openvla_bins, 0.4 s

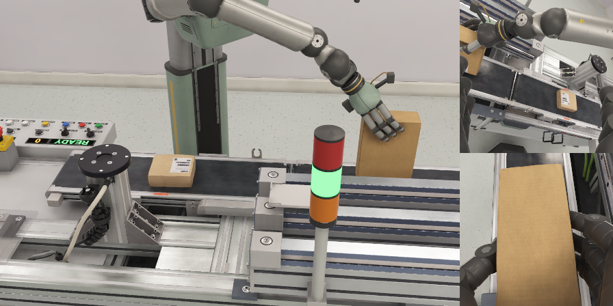R 425 -75 1517, 69 64 33, -12 55 -83, 54, tips 0 -36 144, 23 35 147, 0 35 147, -23 35 147. L 300 -474 1582, -25 87 -42, -91 -36 -19, 126, tips 0 76 145, 23 -74 147, 0 -74 147, -23 -74 147. Camera 931, -3 -83 -55

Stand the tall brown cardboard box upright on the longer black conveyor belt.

128 132 130 128 128 128 80 128 128 128 128 128 128 128 128 128 128 128 128 128 128 128 128 128 128 255 128 128 128 128 128 128 128 128 128 128 128 128
